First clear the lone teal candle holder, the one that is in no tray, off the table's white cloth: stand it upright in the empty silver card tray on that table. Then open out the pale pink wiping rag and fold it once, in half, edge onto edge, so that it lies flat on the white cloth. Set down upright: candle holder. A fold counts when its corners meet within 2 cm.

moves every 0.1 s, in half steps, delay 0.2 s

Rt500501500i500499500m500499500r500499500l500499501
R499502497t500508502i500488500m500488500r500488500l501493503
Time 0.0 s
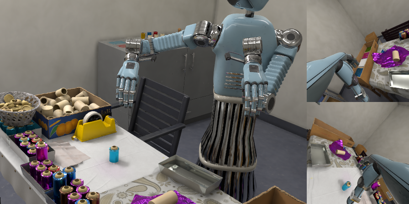C521 R485639617500600500491500400108t516523626i525655627m507655627r489656622l472656603e500609726 L591620567500600500509500600108t516477626i525345627m507345627r489344622l472344603e623638630

R497508495497500501500t500510502i500488500l500491503
R494518487494502500500t500510500i500488500m500488500r500488500l500488501
R489530482491502501500t500512499i500488500m500488500r500488500l500489499
R485538476489502501500t500510500i500488500m500488500r500488500l500489499
R483542473489502501500i500495500m500490500r500495500l500496500
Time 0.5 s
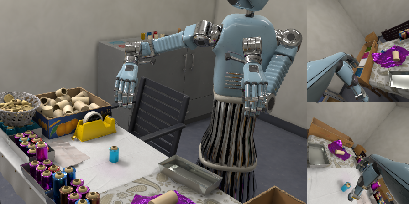C521 R483642615500600497490497401089t516534628i525640627m506641627r489641622l473642607e501611725 L591620567500600500509500600108t516477626i525345627m507345627r489344622l472344603e623638630

R482542471487502502500i500495500m500495500r500495500l500495500
R483544469487502502500t500504498
R482546471487502502500t500505499m500499500
R482544471487502502500t500504500
R482544471487504502500t500505500
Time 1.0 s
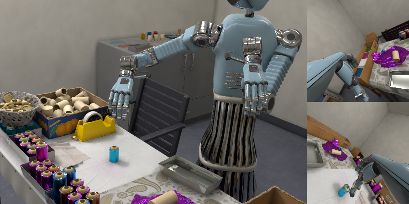C521 R478654607499599486489486402069t516543628i525629627m506629627r489630622l473632606e504620721 L591620567500600500509500600108t516477626i525345627m507345627r489344622l472344603e623638630

R482544471487504502500t500501500i500498500m500499500
R484542472489502503500t500504500i500496500m500498500
R485538474489502503500t500501500i501500500m501500500
R487530481491502503500i500502500m500501500
R491520489493502502500i500502500
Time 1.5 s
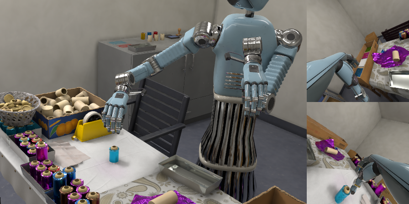C521 R474666598497597475487475404060t516550628i525626627m506627627r489629622l473631606e507630714 L591620567500600500509500600108t516477626i525345627m507345627r489344622l472344603e623638630

R496510492
hold
hold
hold
hold
hold
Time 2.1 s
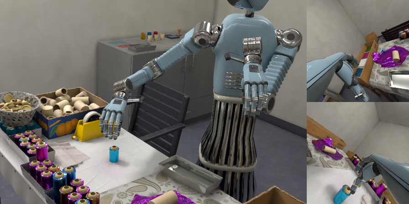C521 R472670595496596471487471405062t516550628i525628627m506628627r489629622l473631606e509633711 L591620567500600500509500600108t516477626i525345627m507345627r489344622l472344603e623638630

R501498503
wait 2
R502502501t500501500i500499500m500499500r500499500l500499500
R500508500t500502500r500498500l500498500
R500516500t500504500i500497500m500498500r500498500
R500528500t500502500i500499500m500499500
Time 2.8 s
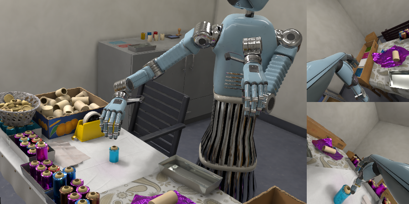C521 R472670596496596471487471405062t516550628i525628627m506628627r489629622l473631606e509633711 L590620567500600500509500600108t516477626i525345627m507345627r489344622l472344603e623638630

R500542500m500499500
R500548500t500499500
R497550501
R497548501
R500544500
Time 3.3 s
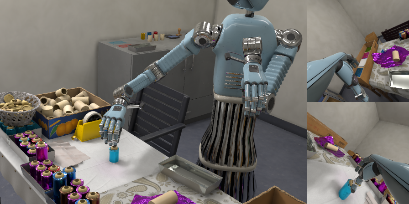C521 R472679595496596471487471405057t516552628i525626627m506627627r489627622l473630606e511637709 L590620567500600500509500600108t516477626i525345627m507345627r489344622l472344603e623638630

R500534500
R500522500
R499510502
hold
hold
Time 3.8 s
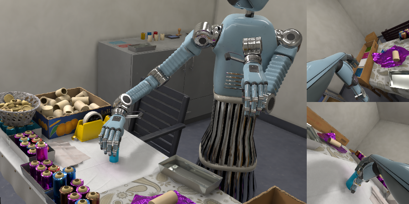C521 R471689595496596471487471405058t516552628i525626627m506627627r489627622l473630606e515641705 L591620567500600500509500600108t516477626i525345627m507345627r489344622l472344603e623638630

Rt500506500i500494500m500494500r500494500l500494500
Rt500512499i500488500m500488500r500488500l500488500
Rt500512499i500488500m500488500r500488500l500488500
Rt500503500i500499500m500499500r500494500l500495500
Rt500501500i500499500m500501500r500496500l500497500
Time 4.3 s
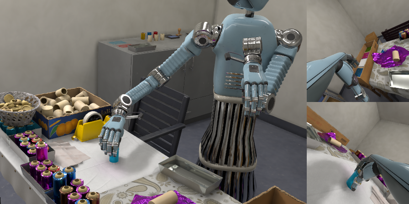C521 R471690596496596471487471405041t516560627i525617627m506618627r489618622l473620606e515642705 L591620567500600500509500600108t516477626i525345627m507345627r489344622l472344603e623638630

Rt500504500i499497500m500499500l500498500
R500496500t500507499i499494499m500497499
R500484500
R500466500t500507499i500494499m500496499r500497500l500498500
R502440501i500493499m500495499l500497500
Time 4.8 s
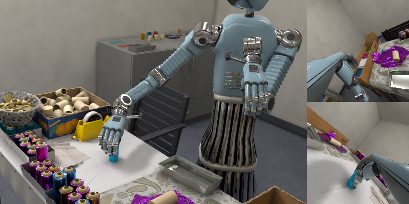C521 R471689596496596471487471405035t516564627i525615627m506617627r489613622l473615606e515641705 L591620567500600500509500600108t516477626i525345627m507345627r489344622l472344603e623638630

R502426501r500497500
R500434500t501507499
R501456498
R503478499
R502492501
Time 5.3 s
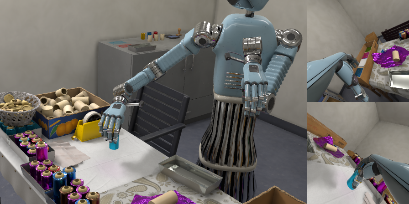C521 R471674596496596471486471405034t516565627i525615627m506616627r489609622l473612606e510635710 L591620567500600500509500600108t516477626i525345627m507345627r489344622l472344603e623638630

hold
hold
R511500497500498500500
R526500492500496500500
R547498484500492500500
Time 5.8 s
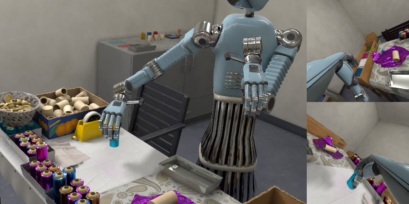C521 R471672596496596471487471405034t516565627i525615627m506616627r489609622l473612606e509633711 L590620567500600500509500600108t516477626i525345627m507345627r489344622l472344603e623638630

R567498476500488500500
R581498472500484500500
R588498468500484500500
R593498468498484499500
R593498468498484499500
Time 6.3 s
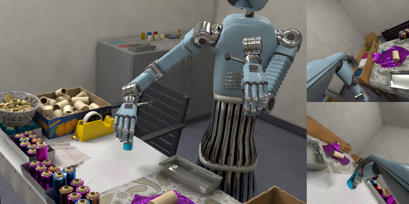C521 R488672590499596471497471404034t516565627i525615627m506616627r489609622l473612606e510635710 L591620567500600500509500600108t516477626i525345627m507345627r489344622l472344603e623638630

R592498469500482500500
R592498469500482500500
R591498467501484498500e519526468
R591498467501484498500e522528465
R590498469500482500500e520524465
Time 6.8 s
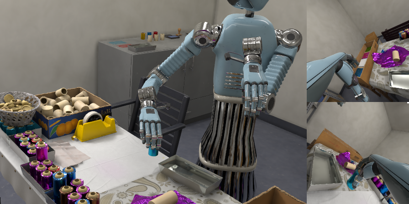C521 R513672581503596471511471405034t516565627i525615627m506616627r489609622l473612606e514641704 L591620567500600500509500600108t516477626i525345627m507345627r489344622l472344603e623638630

R590500469500482500500
R585502471498484499500
R576510475498486499500 L502500501
R557526481500490500500
R538542487501494498500
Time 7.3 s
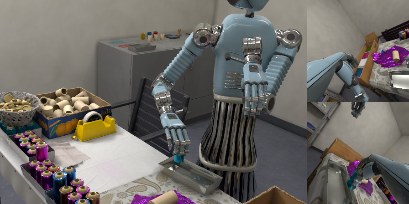C521 R538672572507596472526471408034t516565627i525615627m506616627r489609622l473612606e520648694 L591620567500600500509500600108t516477626i525345627m507345627r489344622l472344603e623638630

R519552494
R504554499
R499544502
R499532502
R500520500
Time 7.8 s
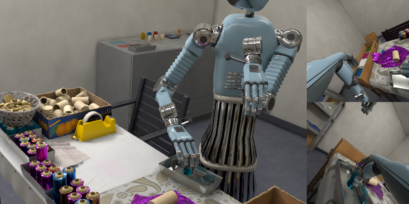C521 R545685570509596472529471409034t516565627i525615627m506616627r489609622l473612606e523650690 L591620567500600500509500600108t516477626i525345627m507345627r489344622l472344603e623638630

R500508500t501505500i499495500m500496500
R500502500t500502500i500498500m500499500
Rt500499500i500501500m500501500r500501500l500501500
Rt500497500i500503500m500503500r500504500l500504500
Rt500495501i500505500m500505500r500506500l500506500
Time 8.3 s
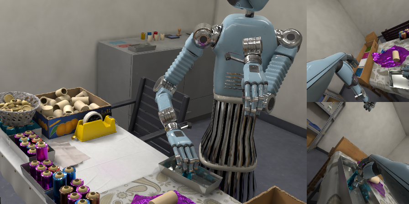C521 R544689570509596472529471409035t516564627i525615627m506617627r489609622l473612606e523650690 L591620567500600500509500600108t516477626i525345627m507345627r489344622l472344603e623638630

Rt500489501i500509500m500510500r500515500l500513500
Rt500491501i500507500m500506500r500512500l500512500
Rt500495500i500503500m500502500
Rt500499500
Rm500499500
